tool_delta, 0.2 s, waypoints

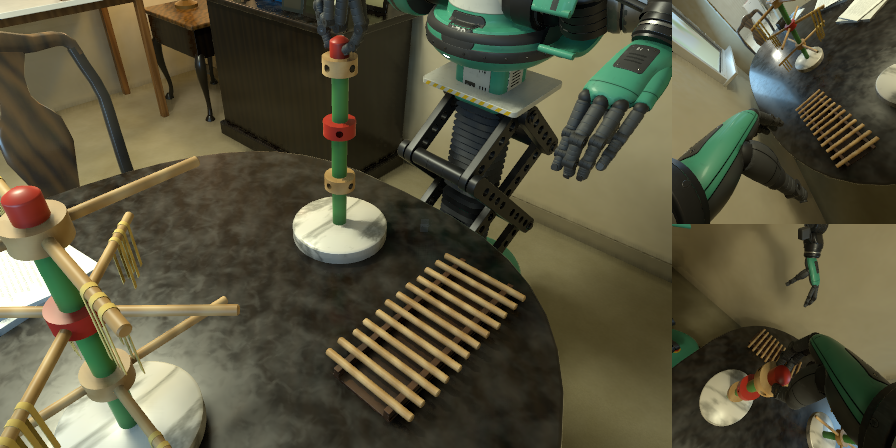R 4 242 778, 0 100 0, 80 0 -59, 24, tips 15 27 124, 24 67 125, 6 67 125, -9 40 64, -21 39 57. L 326 314 562, 0 100 0, 77 0 63, 96, tips 15 12 123, 21 -106 124, 4 -106 125, -13 -107 122, -28 -104 102. Base. Camera 627, 0 61 79, 100 0 0

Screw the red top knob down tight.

R501499499500500502485t502517495i499492498m499490497r499500497l501500498 L500500500 B500500500
